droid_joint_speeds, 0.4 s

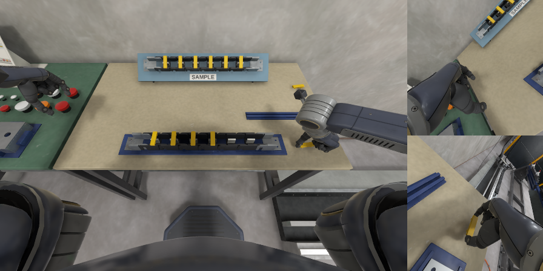R joints 69 95 -108 118 60 -98 135, 372 -380 877, 0 0 -100, 10 -99 0, 33, tips 15 13 124, 16 78 125, 7 43 71, -10 40 64, -21 39 57. L joints 86 76 -54 97 82 -90 -6, 433 437 1032, 0 0 -100, -99 17 0, 43, tips 16 -7 124, 14 -87 125, 6 -44 74, -10 -40 66, -21 -39 59. Torso joints 523. Base. Head 0 58. Camera 102 0 1370, 53 0 -85, 0 -100 0

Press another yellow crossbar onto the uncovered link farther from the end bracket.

[-0.03, 0.24, 0.45, 0.41, 0.17, 0.08, -0.57, 0.81, -0.002, 0.005, -0.002, 0.000, -0.004, -0.001, 0.000, 0.000, -0.011, 0.000, 0.000, -0.008, 0.002, 0.003, -0.008, 0.00, -0.01, -0.01, 0.00, -0.01, 0.01, 0.00, 0.55, 0.000, 0.000, 0.000, 0.000, 0.000, 0.000, 0.000, 0.000, 0.000, 0.000, 0.000, 0.000, 0.000, 0.000, 0.000, 0.004, 0.000, 0.000, 0.000, 0.00, 0.00]
